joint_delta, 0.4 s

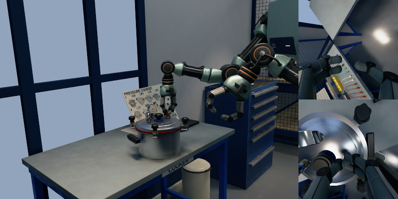R joints 35 -3 69 -2 -103 153, 595 -215 207, 1 0 -100, -88 -48 0, 0, tips 0 -2 142, 12 -1 144, -12 -1 144. L joints -12 28 141 19 -90 21, 437 282 317, 58 0 -81, -81 0 -58, 25, tips 0 22 130, 12 -20 131, -12 -20 130. Torso joints 942. Base. Camera 598 1138 556, 7 -98 -20, -100 -6 -4

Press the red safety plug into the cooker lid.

R499500494500503500501t500493503i500506502m500506502 L501499499500499499500t500501500i500500500m500500500 B500500500
